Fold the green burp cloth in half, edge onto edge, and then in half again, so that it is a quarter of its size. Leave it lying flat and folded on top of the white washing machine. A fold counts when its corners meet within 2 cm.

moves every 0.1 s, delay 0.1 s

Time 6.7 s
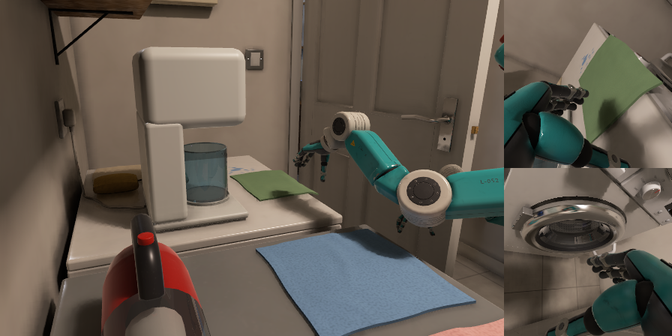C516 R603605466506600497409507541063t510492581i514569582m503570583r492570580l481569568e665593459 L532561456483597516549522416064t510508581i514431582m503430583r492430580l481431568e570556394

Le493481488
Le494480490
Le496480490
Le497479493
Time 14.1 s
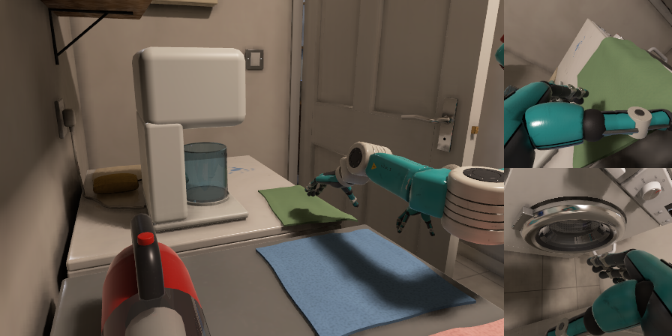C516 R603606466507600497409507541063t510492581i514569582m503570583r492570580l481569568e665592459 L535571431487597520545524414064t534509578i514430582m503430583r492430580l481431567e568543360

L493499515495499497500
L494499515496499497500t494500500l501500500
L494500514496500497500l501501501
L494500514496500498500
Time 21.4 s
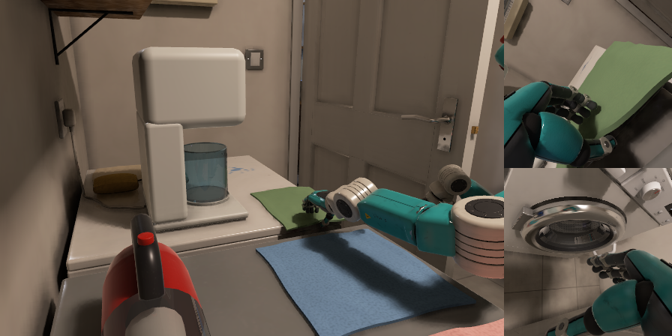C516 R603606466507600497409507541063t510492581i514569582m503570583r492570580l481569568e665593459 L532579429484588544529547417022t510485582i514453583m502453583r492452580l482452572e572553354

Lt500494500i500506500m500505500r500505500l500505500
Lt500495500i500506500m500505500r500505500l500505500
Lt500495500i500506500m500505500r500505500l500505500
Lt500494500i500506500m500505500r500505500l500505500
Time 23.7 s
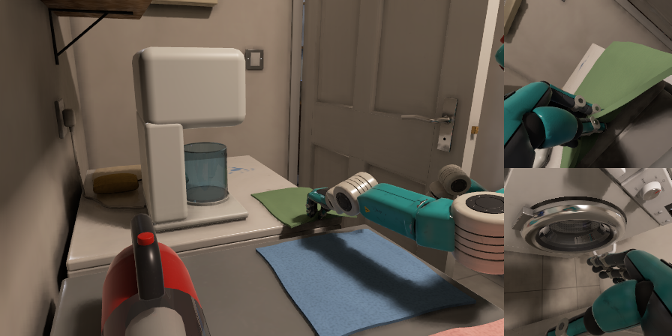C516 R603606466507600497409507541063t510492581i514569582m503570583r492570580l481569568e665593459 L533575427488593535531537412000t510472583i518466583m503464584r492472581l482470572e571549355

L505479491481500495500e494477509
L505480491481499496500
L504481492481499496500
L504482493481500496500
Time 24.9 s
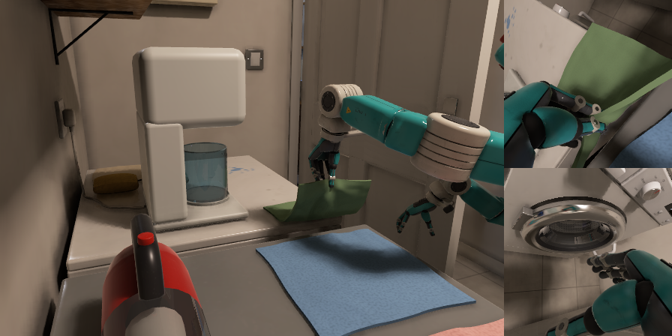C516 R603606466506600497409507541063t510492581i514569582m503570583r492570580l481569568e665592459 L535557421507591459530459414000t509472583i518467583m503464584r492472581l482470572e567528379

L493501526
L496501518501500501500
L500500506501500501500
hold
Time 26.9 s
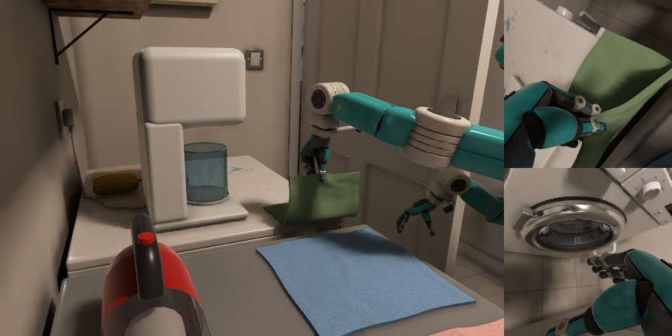C516 R603606466506600497409507541063t510492581i514569582m503570583r492570580l481569568e665592459 L532557429507591459530459414000t509472583i518467583m503464584r492472581l482470572e568528389

hold
hold
hold
hold
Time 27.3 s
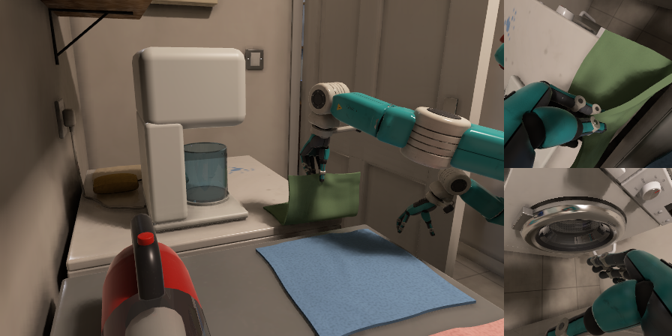C516 R603606466506600497409507541063t510492581i514569582m503570583r492570580l481569568e665592459 L532557429507591459530459414000t509472583i518467583m503464584r492472581l482470572e568528389

hold
hold
hold
hold
hold
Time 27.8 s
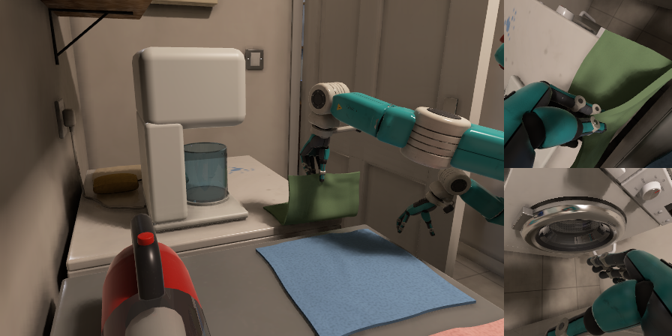C516 R603606466506600497409507541063t510492581i514569582m503570583r492570580l481569568e665592459 L532557429507591459530459414000t509472583i518467583m503464584r492472581l482470572e568528389

hold
hold
hold
hold
hold
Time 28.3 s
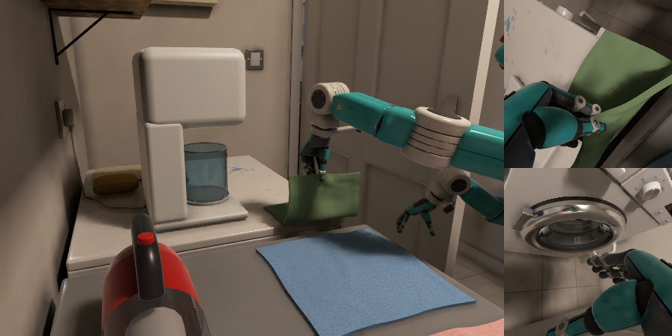C516 R603606466506600497409507541063t510492581i514569582m503570583r492570580l481569568e665592459 L532557429507591459530459414000t509472583i518467583m503464584r492472581l482470572e568528389

hold
L498501509507500502500
L494504519513500505500
L492509522515500506500
L493514520514500505500
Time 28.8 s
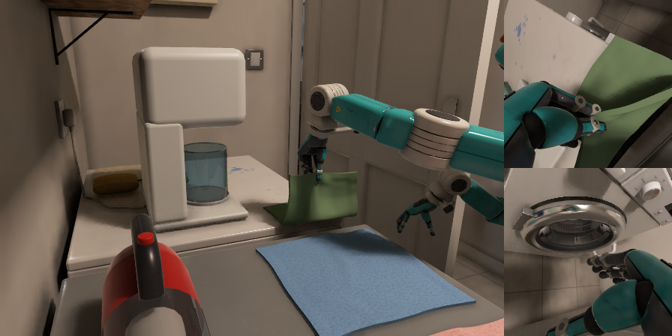C516 R603606466506600497409507541063t510492581i514569582m503570583r492570580l481569568e665592459 L530558434503595470532471410000t509472583i518467583m503464584r492472581l482470572e568530391

L494516517513500504500
L495517515511500504500
L497517512509500503500
L498517510508500503500
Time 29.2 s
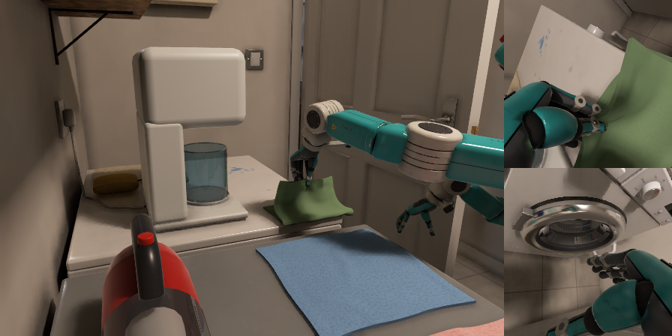C516 R603606466506600497409507541063t510492581i514569582m503570583r492570580l481569568e665592459 L527565442497599486533488406000t509472583i518467583m503464584r492472581l482470572e568535391

L498516507506500503500
L499514506505500502500
L500513505505500501500
L500511503505500502500
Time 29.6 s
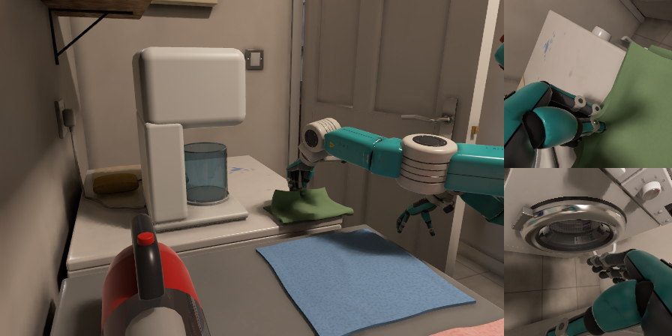C516 R603606466506600497409507541063t510492581i514569582m503570583r492570580l481569568e665592459 L525572447494600496533498406000t509472583i518467583m503464584r492472581l482470572e568541392

L501506500
hold
hold
hold
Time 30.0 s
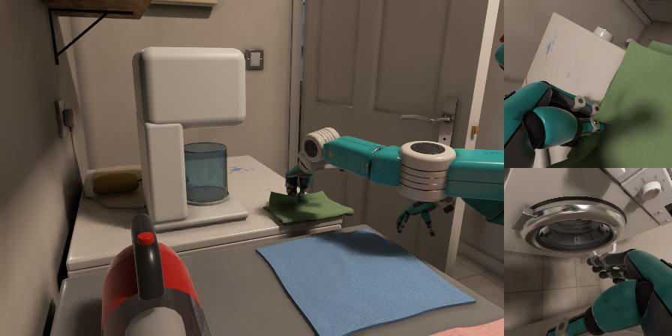C516 R603606466506600497409507541063t510492581i514569582m503570583r492570580l481569568e665592459 L524575447492600499533502406000t509472583i518467583m503464584r492472581l482470572e567542391

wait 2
Lt502484494i495509496m500506497r500498500l499498501
Lt501498499i497499500m499497499r498489501l497492502
Lt501513500i497487501m499487499r498481501l498481501
Lt501519500i499482500m500484499r500479499l500479499
Lt502520498i499482498m500487498r501488499
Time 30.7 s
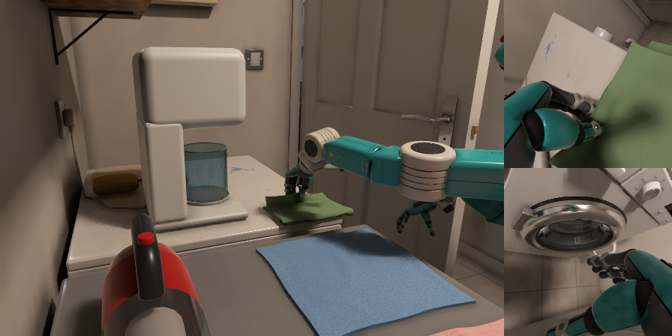C516 R603606466506600497409507541063t510492581i514569582m503570583r492570580l481569568e665592459 L524575447492600499533502406015t510480583i515456584m502454583r490456581l480454574e567542391

Lt500511498i499491498m500494499r502492499l502493499
Lt500504499i499498499l501497499
hold
Lt500499501
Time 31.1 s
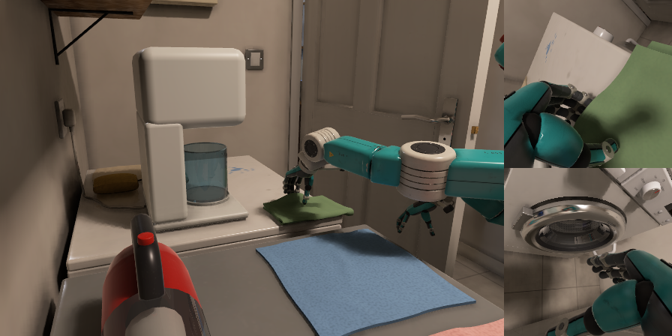C516 R603606466506600497409507541063t510492581i514569582m503570583r492570580l481569568e665592459 L524575447492600499533502406033t510491582i514448582m502448582r492448580l482447572e567542391

hold
L502499500501500500500
L501499502503500501500
L500498504504500501500
L500496504504500502500
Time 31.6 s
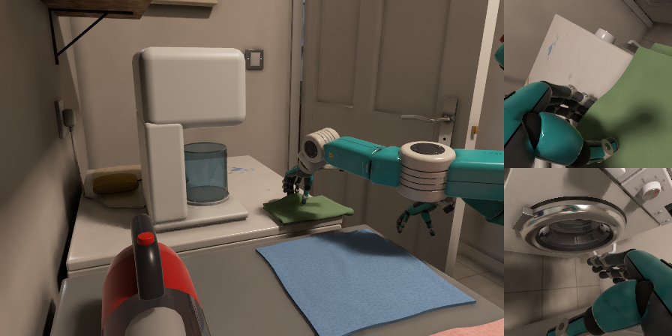C516 R603606466506600497409507541063t510492581i514569582m503570583r492570580l481569568e665592459 L524575449492600503533505406032t510490582i514448582m502448582r492448580l482446572e567542392

L501492503505497501500
L503485501505493500500e499491493
L504484499505489501500
L506489498504485501500
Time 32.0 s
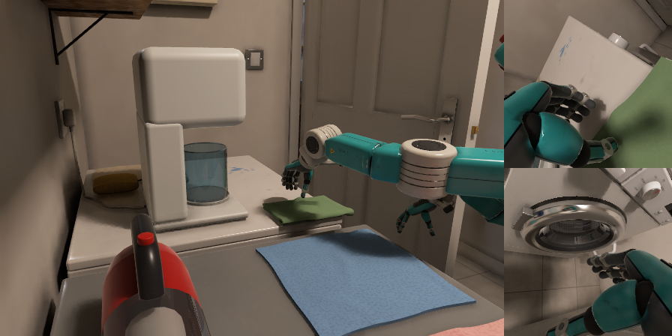C516 R603606466506600497409507541063t510492581i514569582m503570583r492570580l481569568e665593459 L524570450490599508541512410032t510490582i514448582m502448582r492448580l482446572e567540388

L508494498504483501500
L509496499504482502500
L510496498504482502500
L511496498504482501500
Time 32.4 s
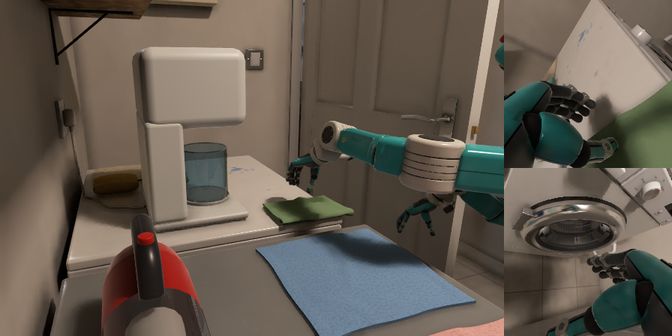C516 R603606466506600497409507541063t510492581i514569582m503570583r492570580l481569568e665593459 L527568450485598511562518424032t510490582i514448582m502448582r492448580l482446572e566536383

L512498497504482501500
L512498497504482502500
L512498497503482502500
L512499497504482501500
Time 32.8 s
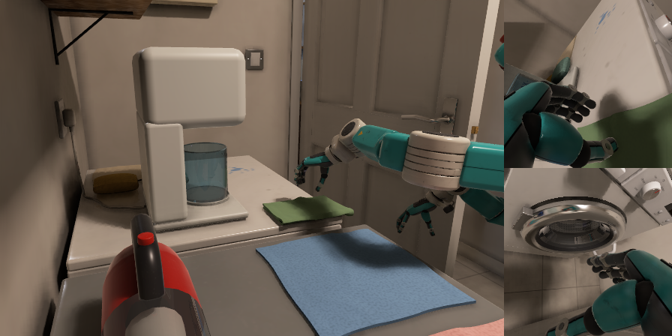C516 R603606466506600497409507541063t510492581i514569582m503570583r492570580l481569568e665593459 L531567449480597511578523441032t510490582i514448582m502448582r492448580l482446572e566535382

L512499498504482501500
L512499498503482502500
L512500498501482503500e502497513
L512501498500482503500e503497515
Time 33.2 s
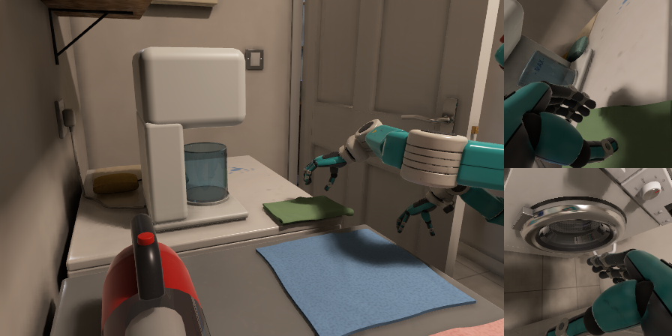C516 R603606466506600497409507541063t510492581i514569582m503570583r492570580l481569568e665593459 L535567448475596510590527465032t510490582i514448582m502448582r492448580l482446572e566535384

L511501497500482504500e503499516
L512502497501482504500e504501517
L512503497500482504500
L512503497500482503500
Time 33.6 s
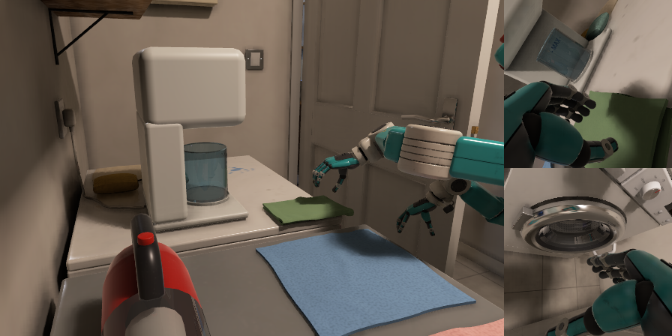C516 R603606466506600497409507541063t510492581i514569582m503570583r492570580l481569568e665592459 L540568447467594501594533493032t510490582i514448582m502448582r492448580l482446572e568534392

L512504497500482503500
L513505497500482503500
L513506497500482503500
L513505497501482503500e508505518
